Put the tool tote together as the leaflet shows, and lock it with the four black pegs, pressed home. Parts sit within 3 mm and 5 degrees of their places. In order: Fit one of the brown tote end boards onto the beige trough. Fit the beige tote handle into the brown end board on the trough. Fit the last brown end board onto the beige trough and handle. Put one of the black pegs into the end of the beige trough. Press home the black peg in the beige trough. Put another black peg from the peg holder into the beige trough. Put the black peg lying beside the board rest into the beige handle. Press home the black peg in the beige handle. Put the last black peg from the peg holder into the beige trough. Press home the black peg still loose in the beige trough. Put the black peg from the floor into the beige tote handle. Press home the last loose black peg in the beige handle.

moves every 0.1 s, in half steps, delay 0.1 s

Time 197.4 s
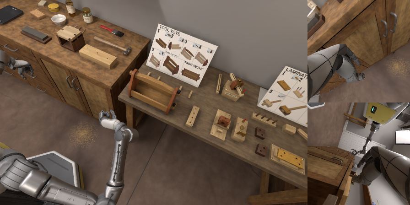C556 R453731378480528594402491482018t515527634i516574635m507547580r489543571e466738256 L300759460491598481457479412019t515474634i516425636m507453580r489457571e210697412

R498534498e502538502 L498534500e502538502
R498538498e502542502 L500538498e502542502
R498544498e500544502 L500544498e502548502
R498540498e500542502 L498540498e502544502
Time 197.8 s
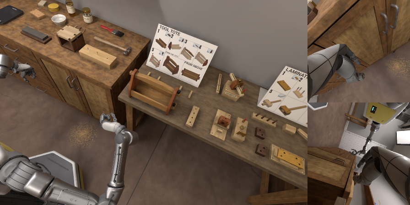C556 R453740378480528594402491482018t515527634i516574635m507547580r489543571e466747256 L300768460491598481457479412019t515474634i516425636m507453580r489457571e210706412

R498538498e500540504 L498540498e502542502
R500538498e500538504 L498538498e502540502
R500532500e502534504 L500532500e502536502
R498532500e502536504 L500532500e502538502
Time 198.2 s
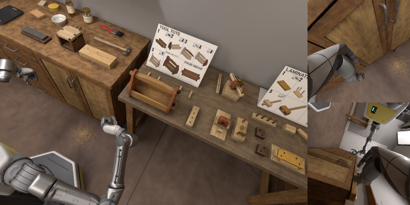C556 R453749378480528594402491482018t515527634i516574635m507547580r489543571e466756256 L300778460491598481457479412019t515474634i516425636m507453580r489457571e210715412

R498538498e500540502 L498538498e502540502
R498536498e500538502 L498536498e502538502
R500530498e502534502 L500532500e502536502
R500534498e502538502 L500536500e502540502
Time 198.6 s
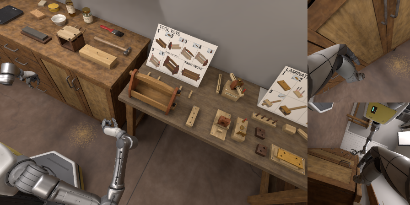C556 R453757378480528594402491482018t515527634i516574635m507547580r489543571e466764256 L300786460491598481457479412019t515474634i516425636m507453580r489457571e210723412

R498542500e500544502 L498542498e502544502
R498538500e500540504 L498538498e502542502
R498534498e500536502 L500534498e502538502
R500532498e502534502 L500532500e502536502
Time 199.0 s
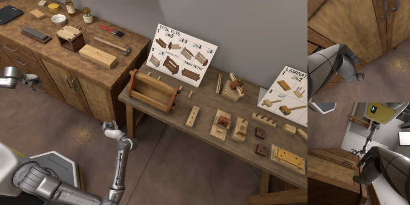C556 R453766378480528594402491482018t515527634i516574635m507547580r489543571e466773256 L300794460491598481457479412019t515474634i516425636m507453580r489457571e210732412

R500536498e502538502 L500536500e502540502
R498538500e502540502 L498538498e502542502
R498534500e502540504 L498534498e502542500
R500526498e502534504 L498528500e502536500
